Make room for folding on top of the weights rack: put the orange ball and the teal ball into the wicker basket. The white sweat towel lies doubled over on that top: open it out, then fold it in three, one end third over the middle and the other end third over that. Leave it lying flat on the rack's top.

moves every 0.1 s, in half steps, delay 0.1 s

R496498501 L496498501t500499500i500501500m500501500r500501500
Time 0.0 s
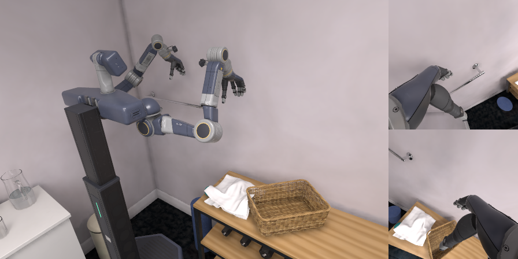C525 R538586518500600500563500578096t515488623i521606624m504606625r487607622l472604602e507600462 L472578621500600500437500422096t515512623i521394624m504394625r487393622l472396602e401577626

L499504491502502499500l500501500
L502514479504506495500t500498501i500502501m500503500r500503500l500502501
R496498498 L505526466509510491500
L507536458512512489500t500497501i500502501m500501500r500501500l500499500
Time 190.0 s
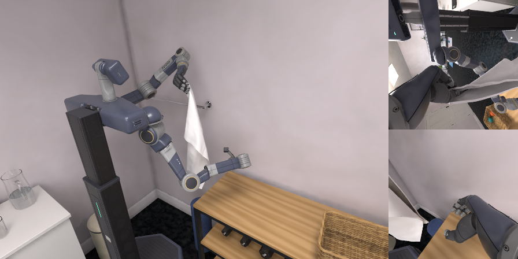C525 R532708552442577526541500591050t515515624i521579625m504579625r488580622l473582609e481677486 L487586559552565444579488560000t517459625i522448626m503451625r488453622l472451610e424591605

hold
hold
hold
hold
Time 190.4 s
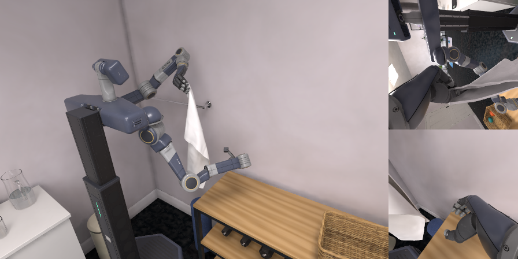C525 R532708552442577526541500591050t515515624i521579625m504579625r488580622l473582609e481677486 L487586559552564444579488560000t517459625i522448626m503451625r488453622l472451610e424592605

hold
hold
hold
hold
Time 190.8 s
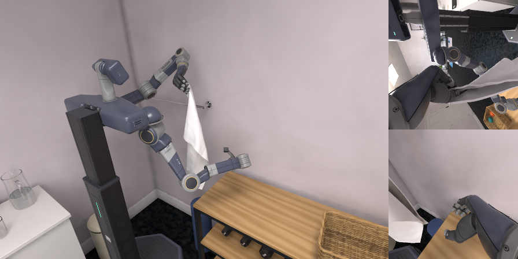C525 R532708552442577526541500591050t515515624i521579625m504579625r488580622l473582609e481677486 L487586559552565444579488560000t517459625i522448626m503451625r488453622l472451610e424592605

hold
hold
hold
hold
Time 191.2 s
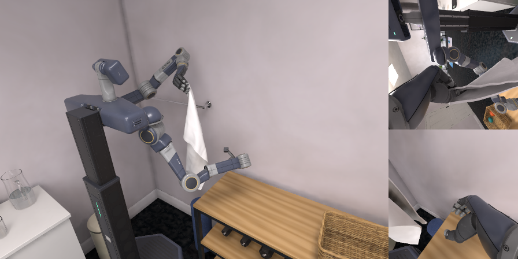C525 R532708552442577526541500591050t515515624i521579625m504579625r488580622l473582609e481677486 L487586559552565444579488560000t517459625i522448626m503451625r488453622l472451610e424592605

hold
hold
hold
hold
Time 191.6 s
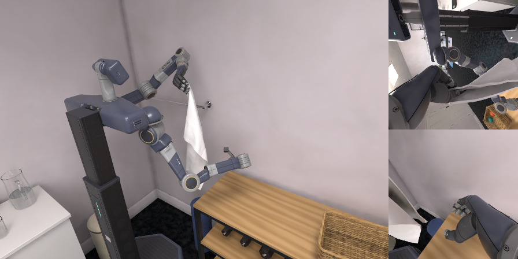C525 R532708552442577526541500591050t515515624i521579625m504579625r488580622l473582609e481677486 L487586559552565444579488560000t517459625i522448626m503451625r488453622l472451610e424592605

hold
hold
hold
hold
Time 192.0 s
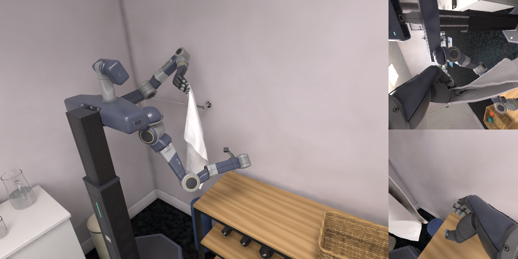C525 R532708552442577526541500591050t515515624i521579625m504579625r488580622l473582609e481677486 L487586559552565444579488560000t517459625i522448626m503451625r488453622l472451610e424592605

hold
hold
hold
hold
